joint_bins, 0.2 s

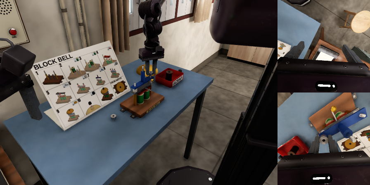R joints 91 47 -125 118 -58 -15 -153, 355 -195 981, 0 0 -100, 78 63 0, 24. L joints -32 125 11 100 -60 24 120, 450 441 1158, 0 0 -100, 0 100 0, 110. Torso joints 920. Base. Camera 180 572 1382, 25 -79 -56, -96 -29 0

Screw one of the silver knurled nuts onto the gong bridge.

127 128 127 127 129 128 127 36 128 128 128 128 128 128 128 255 128 128 128 128
